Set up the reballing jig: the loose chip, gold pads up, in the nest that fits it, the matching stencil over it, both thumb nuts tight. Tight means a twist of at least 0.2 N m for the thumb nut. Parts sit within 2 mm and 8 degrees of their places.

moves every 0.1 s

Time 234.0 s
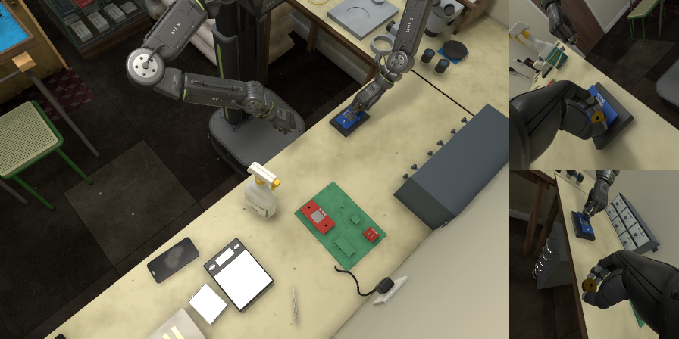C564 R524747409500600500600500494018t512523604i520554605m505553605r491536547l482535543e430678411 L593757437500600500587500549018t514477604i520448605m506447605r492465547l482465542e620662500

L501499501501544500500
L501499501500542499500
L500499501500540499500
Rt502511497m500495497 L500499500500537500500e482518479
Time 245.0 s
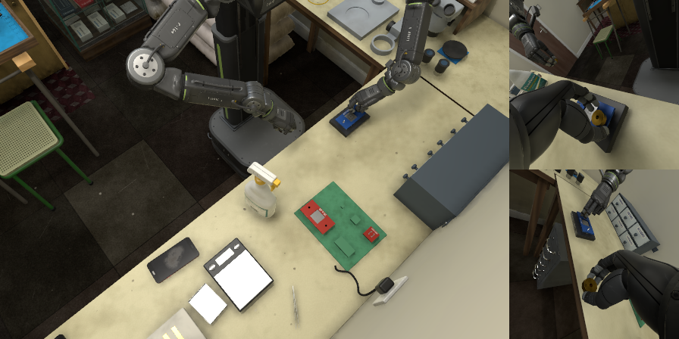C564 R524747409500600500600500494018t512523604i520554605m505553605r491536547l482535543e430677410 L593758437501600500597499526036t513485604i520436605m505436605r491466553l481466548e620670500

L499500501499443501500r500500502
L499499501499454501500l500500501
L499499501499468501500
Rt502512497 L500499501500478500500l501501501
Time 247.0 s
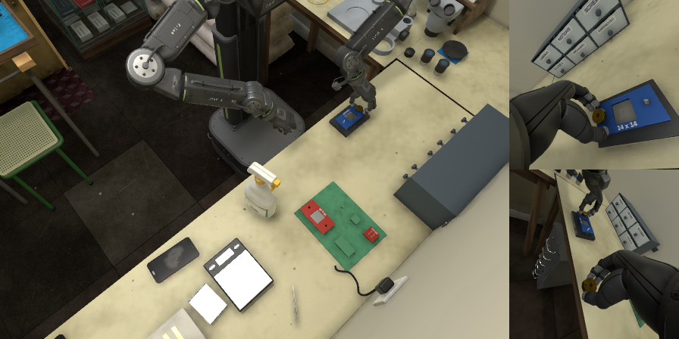C564 R524747409500600500600500494018t513523604i520554605m505553605r491536547l482535543e430678410 L593758437500600501412499547036t513485604i520436605m505436605r491466555l482467550e616672494

hold
L500500501499498500500
hold
hold
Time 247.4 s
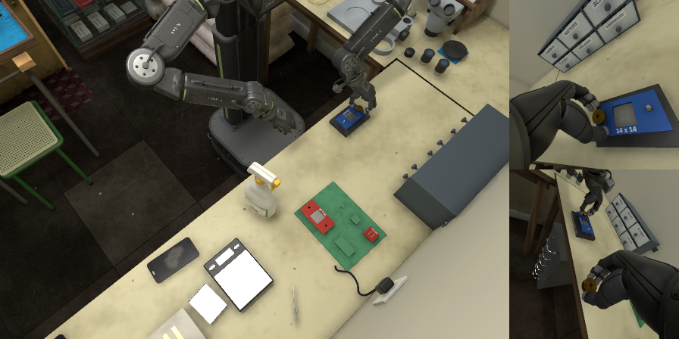C564 R524747409500600500600500494018t513523604i520554605m505553605r491536547l482535543e430677410 L593758437500600500409500541036t513485604i520436605m505436605r491466555l482467550e614672493

hold
Lt499495500i500505500m500505500
hold
Li500505500m500505500
Lt500496500i500505500m500505500
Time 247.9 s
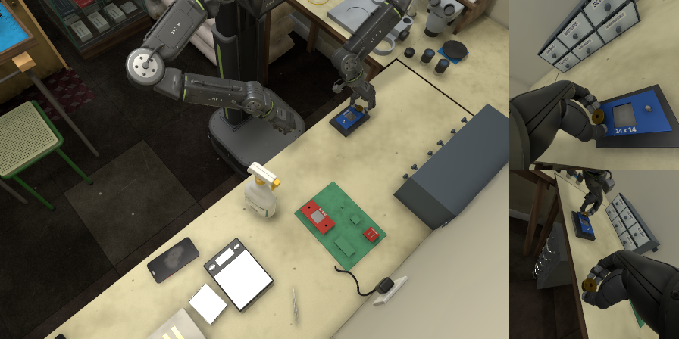C564 R524747409500600500600500494018t513523604i520554605m505553605r491536547l482535543e430677410 L592758437500600500409500541027t512481604i520441605m505441605r491466555l482467550e614672493

Li500505500m500505500
Lt500497500i500505500m500505500
L500499501t500497500i500501500m500501500
Lt500496500
L500500501500501500500i500503499m500504498
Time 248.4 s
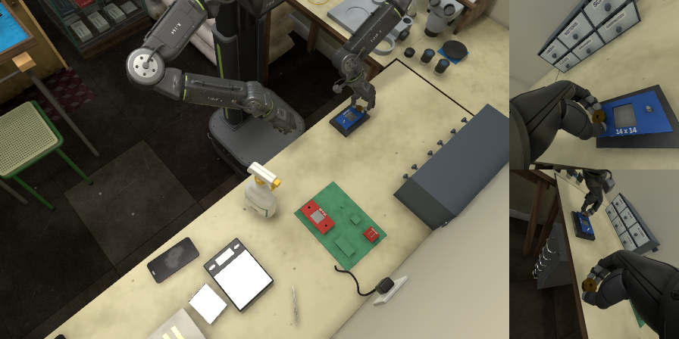C564 R524747409500600500600500494018t513523604i520554605m505553605r491536547l482535543e430677410 L593758437500600500409500541021t512478604i520444606m505444606r491466555l482467550e614672493

L500500500500502500500t501486496i499510497m499510496r500500498l500500498e498494496
L501501500500504500500t503476491i498515495m499515494
L500501499500507500500t503472488i498515495m499515494r500500498l501500498
L500501500500509500500t504472488i498515495r500500498l501500498
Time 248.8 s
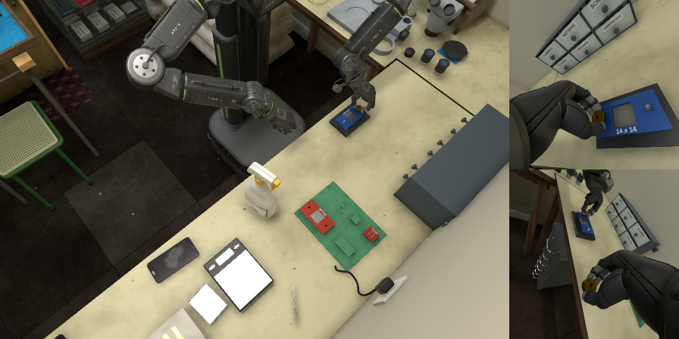C564 R524747409500600500600500494018t513523604i520554605m505553605r491536547l482535543e430678410 L593758437500600500411500545017t512476604i520446605m504447605r491466553l482467548e614670492

L499501500500510500500r500500498
L500501500500511500500r500500498l500500498e502495502
L500501500500510500500r500500498l500500498
L500501500500509500500
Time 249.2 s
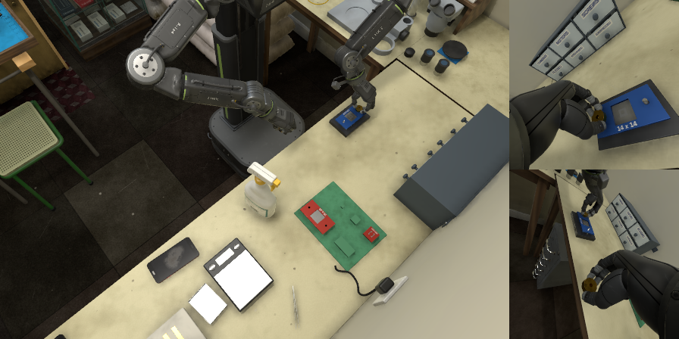C564 R524747409500600500600500494018t513523604i520554605m505553605r491536547l482535543e430678410 L593758437501600500417500555016t513476604i521447605m504447605r491466551l482467546e615668493

Lr500500498l500500498
hold
Lt501473488r500499498l500499498
hold
hold
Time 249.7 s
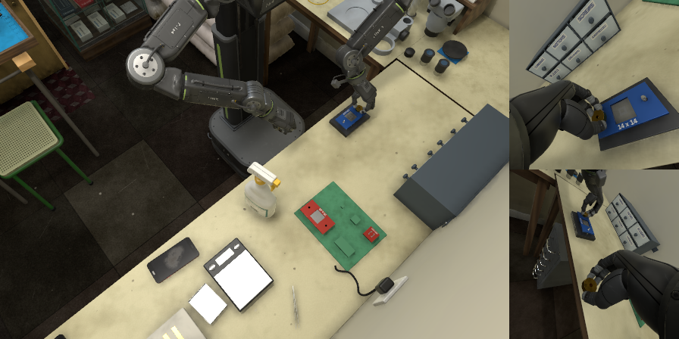C564 R524747409500600500600500494018t513523604i520554605m505553605r491536547l482535543e430678410 L593758437501600500419500559016t514476604i521447605m503447605r492465548l482466543e616668493

L500501500500504501500
L499502500500508501500t500473489r500499499l500499500
L499502500500513501500e506502509
L499502500500516500500e509507514
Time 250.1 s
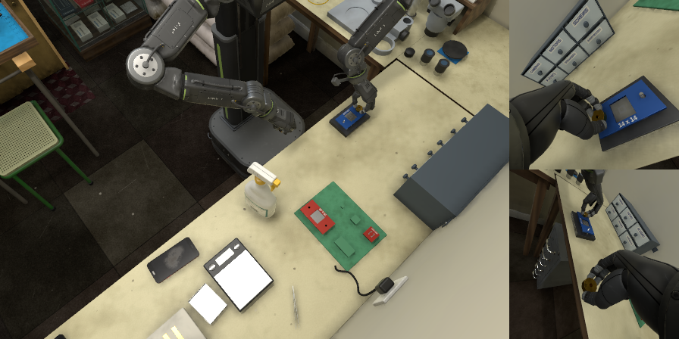C564 R524747409500600500600500494018t513523604i520554605m505553605r491536547l482535543e431678410 L593758437500600501425500566016t515476604i521447605m503448605r492465548l482465543e617668495

L499501500500517500500e511510518
L499501500499518500500t498473489i496515495r500499499e511511519
L499501499499517501500
L499501499499516501500t495473488m502511495e508506514
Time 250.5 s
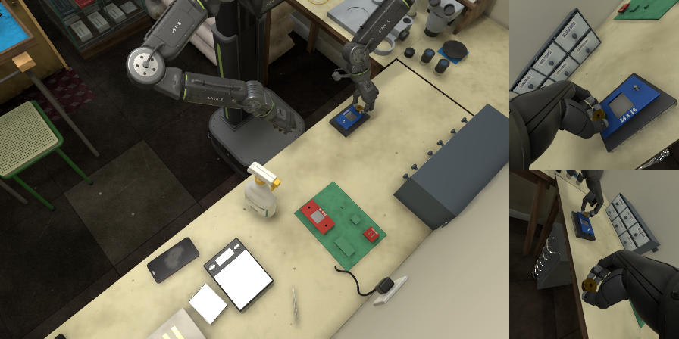C564 R524747410500600500600500494018t513523604i520554605m505553605r491536547l482535543e431677410 L593758437501600500440500580015t518476604i520446605m503449604r492464547l482465543e620670501

L498501499500513501500e506507512
L498501499500510500500t492473488i498516494
hold
hold
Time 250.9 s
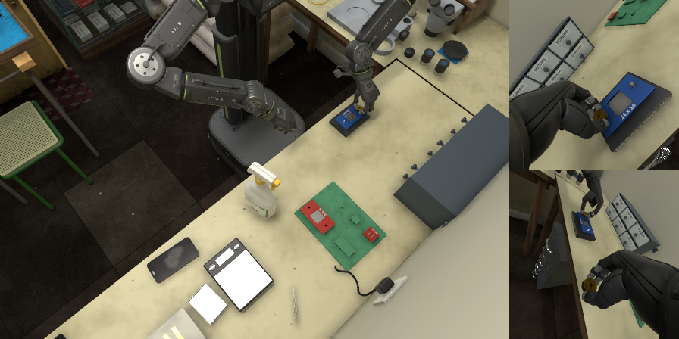C564 R524747410500600500600500494018t513523604i520554605m505553605r491536547l482535543e431678410 L594758437501600500448500585016t518476604i520446605m504449605r492464547l482465543e622671504

hold
L497501499500503501500t492468485i497518493m501512495
L497501499500506501500t493465482i497520492m501514494
L497501499500509501500t493464481i496520491m501514493
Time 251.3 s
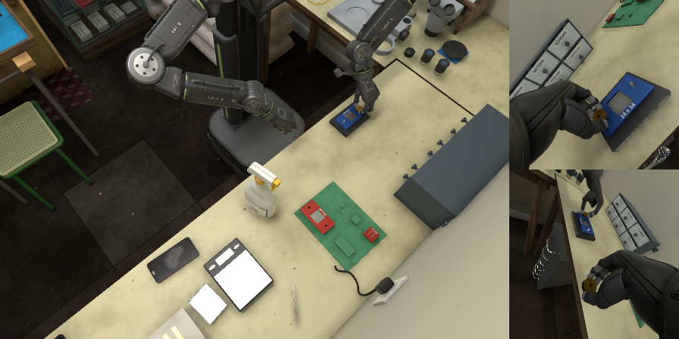C564 R524747410500600500600500494018t513523604i520554605m505553605r491536547l482535543e431678410 L594758437501600501449500586016t517476604i521447605m504449605r492464547l482465543e622671504

L498502498500513501500t493464481
L497502498500516501500
L497502499500518501500i499521491m500513494e504502509
L496501499499517501500e505505511
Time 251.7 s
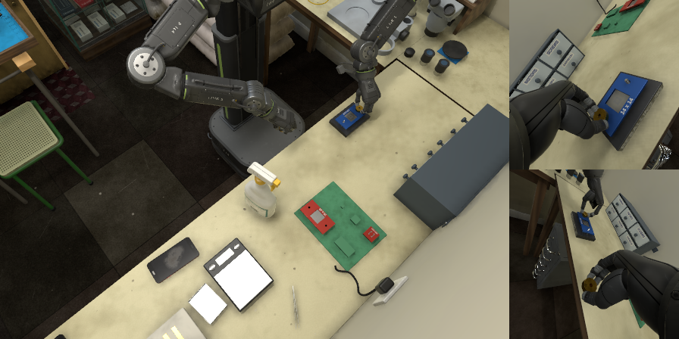C564 R524747410500600500600500494018t513523604i520554605m505553605r491536547l482535543e431677410 L594758437501600501466500594016t517477604i514446605m505449604r492464547l482465543e624670506

L496501499499516501500t492463480
L496501499500513501500
L497501499500511501500
hold
